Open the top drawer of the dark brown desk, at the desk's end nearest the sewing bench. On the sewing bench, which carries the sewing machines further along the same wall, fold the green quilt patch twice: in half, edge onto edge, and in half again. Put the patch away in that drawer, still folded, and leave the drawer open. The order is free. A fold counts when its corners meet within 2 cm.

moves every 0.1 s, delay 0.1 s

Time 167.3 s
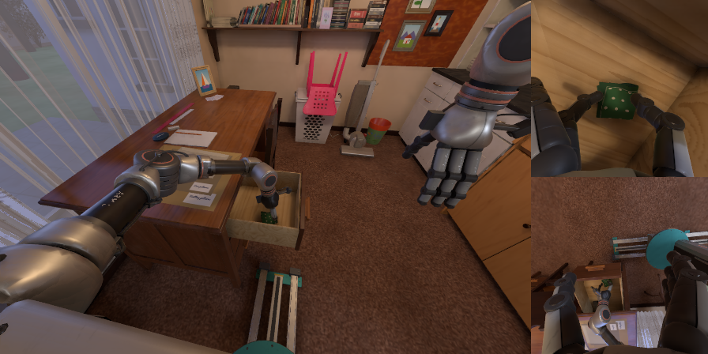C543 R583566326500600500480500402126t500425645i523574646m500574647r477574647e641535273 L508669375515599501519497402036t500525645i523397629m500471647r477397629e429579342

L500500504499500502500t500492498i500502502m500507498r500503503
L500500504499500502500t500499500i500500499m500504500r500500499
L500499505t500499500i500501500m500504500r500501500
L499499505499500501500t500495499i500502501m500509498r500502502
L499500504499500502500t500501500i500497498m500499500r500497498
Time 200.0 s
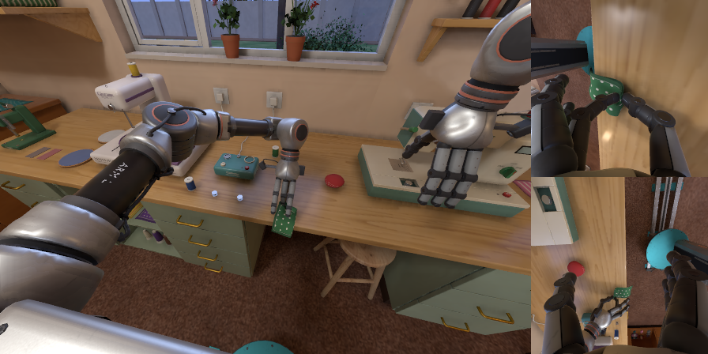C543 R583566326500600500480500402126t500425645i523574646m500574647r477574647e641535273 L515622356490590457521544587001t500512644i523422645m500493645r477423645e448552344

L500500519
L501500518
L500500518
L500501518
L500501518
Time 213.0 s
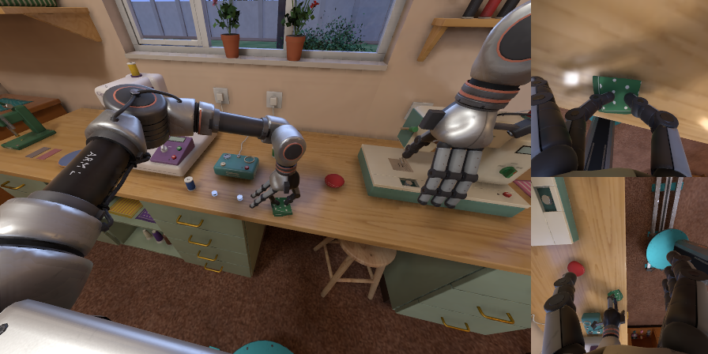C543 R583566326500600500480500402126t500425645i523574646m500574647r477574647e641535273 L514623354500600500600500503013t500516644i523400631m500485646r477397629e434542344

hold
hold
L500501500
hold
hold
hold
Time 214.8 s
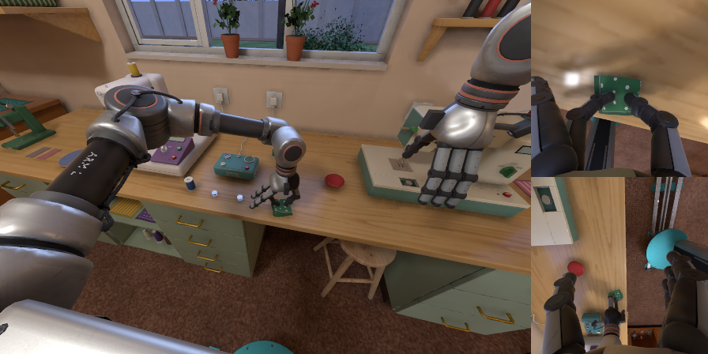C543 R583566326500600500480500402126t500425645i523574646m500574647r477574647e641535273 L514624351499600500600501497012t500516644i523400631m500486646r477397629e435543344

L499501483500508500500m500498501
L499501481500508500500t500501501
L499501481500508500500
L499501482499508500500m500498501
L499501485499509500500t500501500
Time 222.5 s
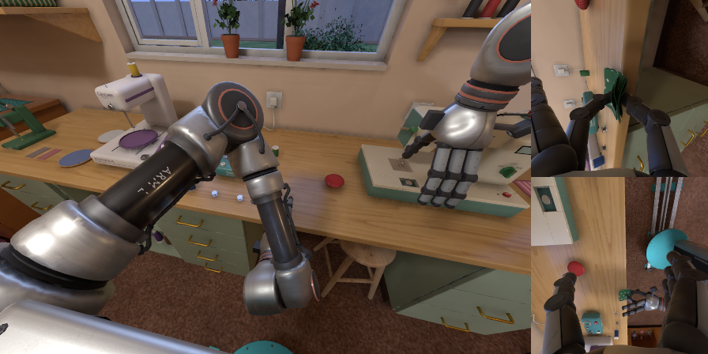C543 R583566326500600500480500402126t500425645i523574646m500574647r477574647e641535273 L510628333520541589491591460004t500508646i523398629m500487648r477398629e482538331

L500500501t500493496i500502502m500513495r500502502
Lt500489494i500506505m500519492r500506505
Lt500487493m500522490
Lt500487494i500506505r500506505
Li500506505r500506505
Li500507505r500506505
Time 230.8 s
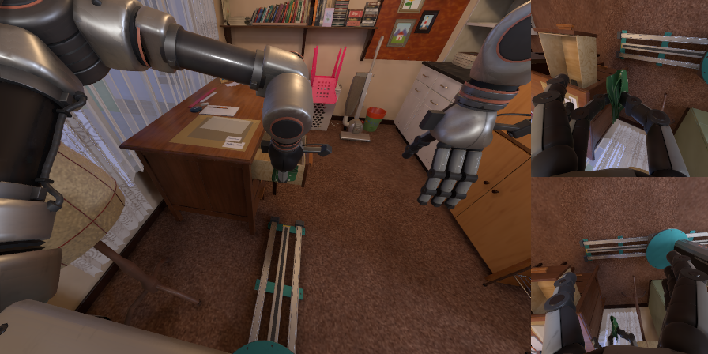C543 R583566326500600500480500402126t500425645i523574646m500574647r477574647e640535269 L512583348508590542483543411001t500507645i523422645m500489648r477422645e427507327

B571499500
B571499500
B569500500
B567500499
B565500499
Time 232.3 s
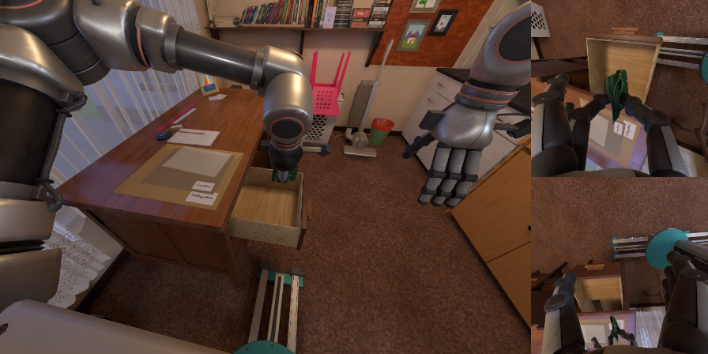C543 R583566326500600500480500402126t500425645i523574646m500574647r477574647e641535273 L512583348508591542483542411001t500507645i523422645m500489648r477422645e428507330

hold
hold
hold
hold
hold
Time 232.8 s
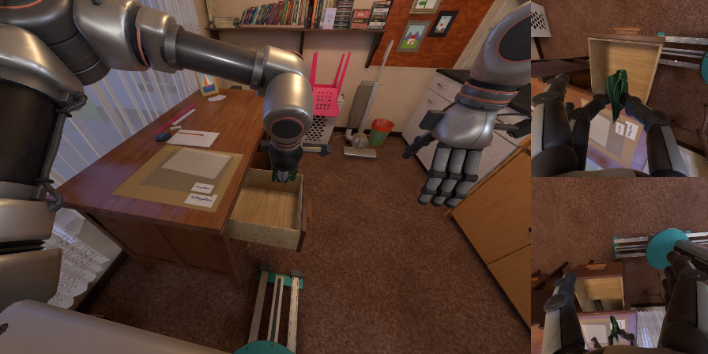C543 R583566326500600500480500402126t500425645i523574646m500574647r477574647e641535274 L512583349508590542483543411001t500507645i523422645m500489648r477422645e428507331

L497513516
L494525531499500500500
L492529537498500500500
L492529538
L493529537499501500500
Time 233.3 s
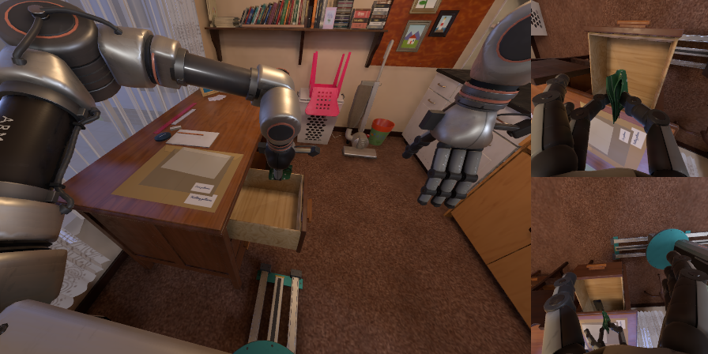C543 R583566326500600500480500402126t500425645i523574646m500574647r477574647e641535273 L509597365508592540483540410001t500507645i523422645m500489648r477422645e426517336

L493528536
L493528536500500500500e500521508
L493529537499500500500e502522508
L493530535e502524508
L493532533500500500500e503526508
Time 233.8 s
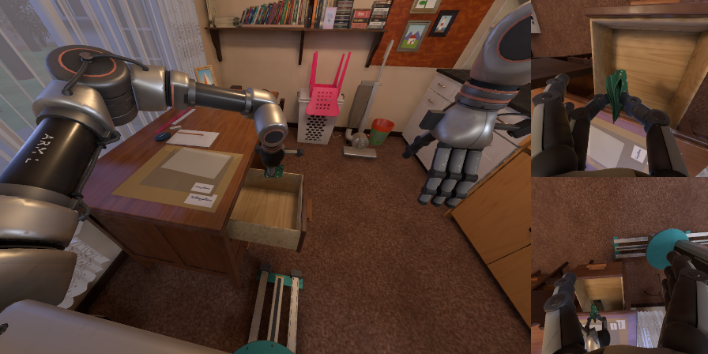C543 R583566326500600500480500402126t500425645i523574646m500574647r477574647e641535273 L505613385507593537482538409001t500507645i523422645m500489648r477422645e426530341

L495536528e505526507
L497541521502500499500e506525506
L498544513503501499500e506524505
L499545507504501499500
L500545503504500499500
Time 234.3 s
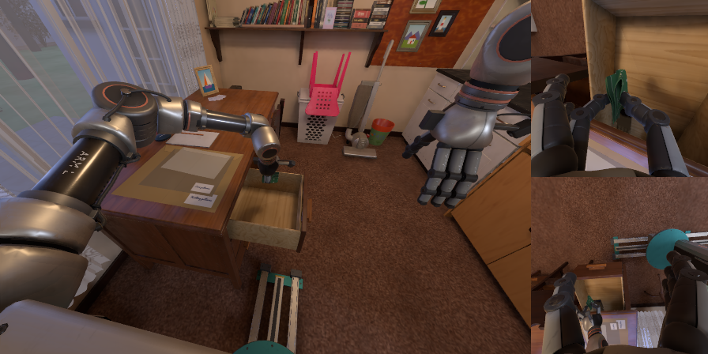C543 R583566326500600500480500402126t500425645i523574646m500574647r477574647e641535273 L504634394508591540482540410001t500507645i523422645m500489648r477422645e430544344

L501544501504500499500
L501541500504500499500
L500536500503500499500
L500531499503500499500
L500526499
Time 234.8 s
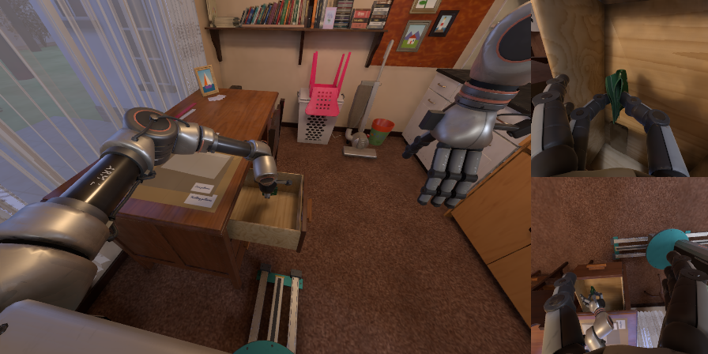C543 R583566326500600500480500402126t500425645i523574646m500574647r477574647e641535273 L504657394509589545482546413001t500507645i523422645m500489648r477422645e434556345

L500515500
L500505500501500500500
hold
hold
hold
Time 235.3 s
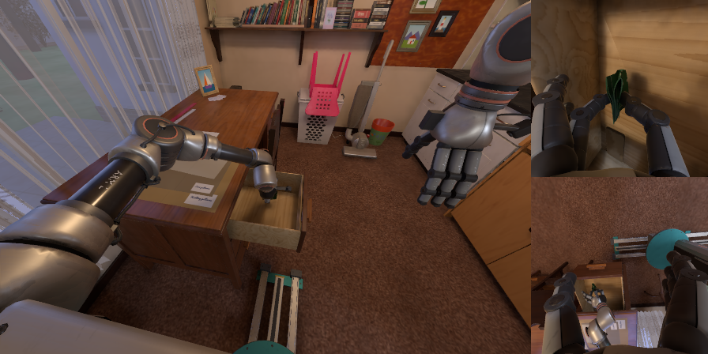C543 R583566326500600500480500402126t500425645i523574646m500574647r477574647e641535273 L504660394509588546483547413001t500507645i523422645m500489648r477422645e435559345

L500507498502500499500
L499515494503500499500
L499517490503500499500
L498515488
L497513487502500500500
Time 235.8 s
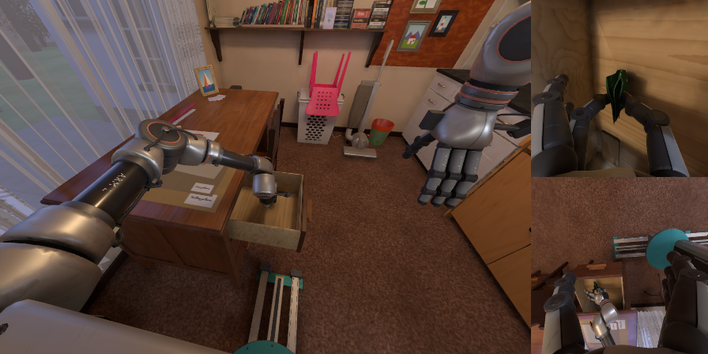C543 R583566326500600500480500402126t500425645i523574646m500574647r477574647e641535273 L503667390510586550483551416001t500507645i523422645m500489648r477422645e436562345

L497511486
L498511486
L498510487
L498508489
L498506491
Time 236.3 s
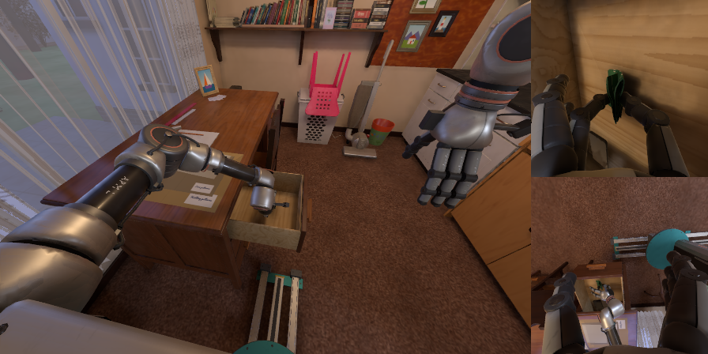C543 R583566326500600500480500402126t500425645i523574646m500574647r477574647e641535273 L502672383511586551483552416001t500507645i523422645m500489648r477422645e436564345

L499504495
hold
Le501498500
hold
hold
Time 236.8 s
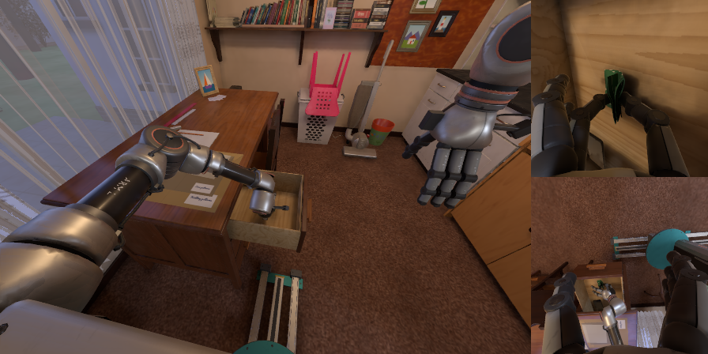C543 R583566326500600500480500402126t500425645i523574646m500574647r477574647e641536273 L502673382510586551483552416001t500507645i523422645m500489648r477422645e436565345

Lm500520491
Lt500494496i500494497m500514493r500494497
Lt500505499i500483490m500502497r500484491
Lt500512500i500483490m500493499r500481489
Lt500513500i500487491m500491499r500484489
Lt500512500i500488491m500491500r500489491
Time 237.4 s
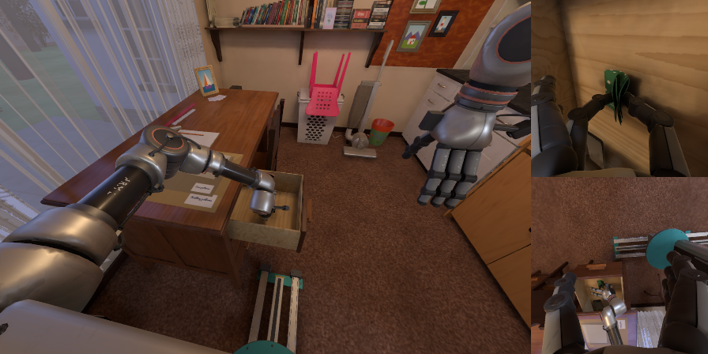C543 R583566326500600500480500402126t500425645i523574646m500574647r477574647e641536273 L502673382510586551483552416017t500517645i523405635m500483646r477403634e436565345

Lt500506500m500496500r500495496
Lt500502500
hold
Lr500496496
Lr500497497
Lr500497497
Lr500497497
L500500499
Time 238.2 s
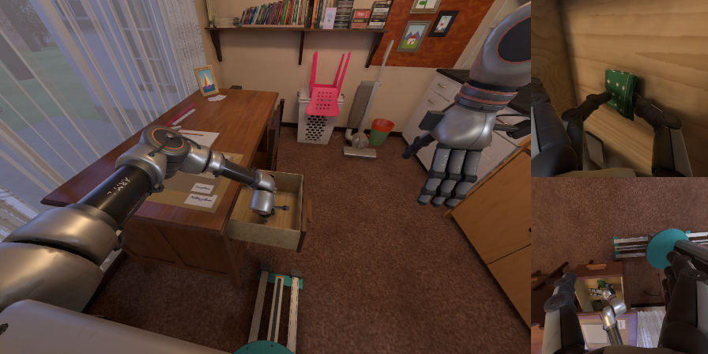C543 R583566326500600500480500402126t500425645i523574646m500574647r477574647e641536273 L502673382510586551483552416023t500521645i523397629m500481646r477400632e436565345

L499500496
L498499493r500497498
L498498492
L498497492499500500500r500497497
L499496493
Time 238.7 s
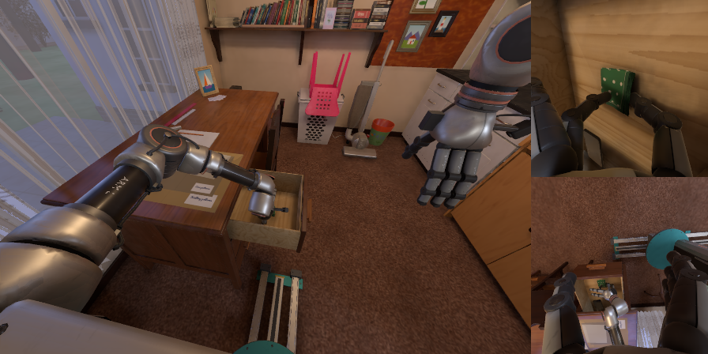C543 R583566326500600500480500402126t500425645i523574646m500574647r477574647e641536273 L501672378510586550483551416023t500521645i523397629m500481646r477398630e435564345

L499494494498500501500r500499499
L499488497497500501500
L500481500496500501500
L500471502494500501500
L501463504493500501500
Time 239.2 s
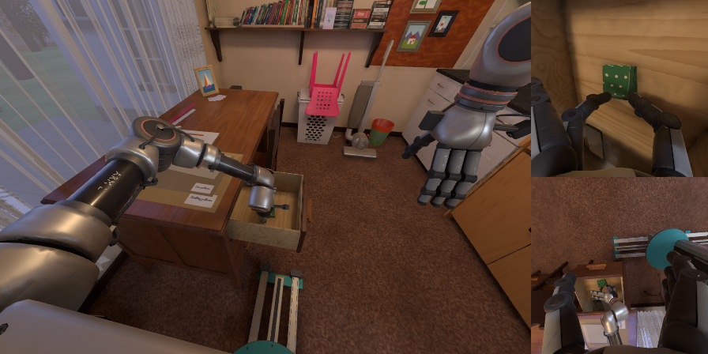C543 R583566326500600500480500402126t500425645i523574646m500574647r477574647e641536273 L501661378509590543482544412023t500521645i523397629m500481646r477397629e432557345

L502460505492500502500
L501460506491500502500
L501460506491500501500
L501459507491500501500e492480497
L501460506491501502500
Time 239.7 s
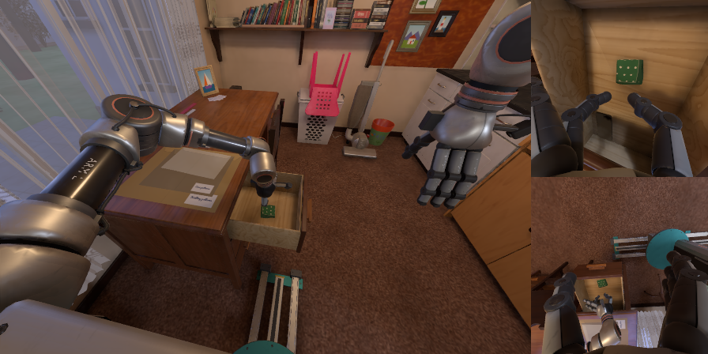C543 R583565326500600500480500402126t500425645i523574646m500574647r477574647e641535273 L501638380506596529481529406023t500521645i523397629m500481646r477397629e427545344

L502459506492500502500
L502459506492500501500
L501463506492500501500
L500478504495500501500
hold
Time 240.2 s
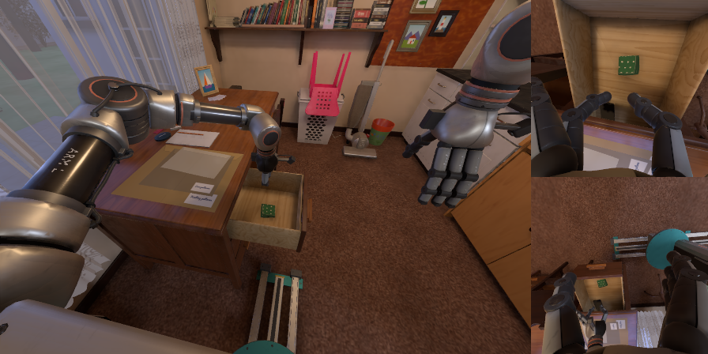C543 R583565326500600500480500402126t500425645i523574646m500574647r477574647e641535273 L502621383504598517480517404023t500521645i523397629m500481646r477397629e426539343

L501500500
hold
hold
hold
hold
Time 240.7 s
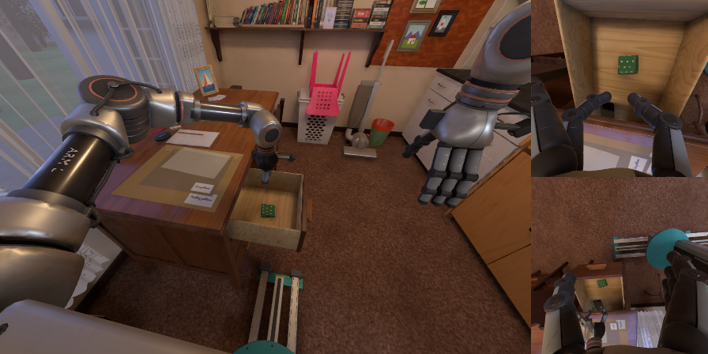C543 R583565326500600500480500402126t500425645i523574646m500574647r477574647e641535273 L502621383504598517480517404023t500521645i523397629m500481646r477397629e426539343

hold
hold
hold
hold
hold
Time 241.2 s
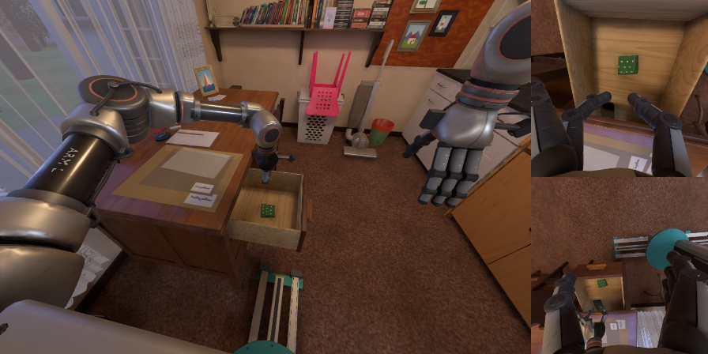C543 R583565326500600500480500402126t500425645i523574646m500574647r477574647e641535273 L502621383504598517480517404023t500521645i523397629m500481646r477397629e426539343

done
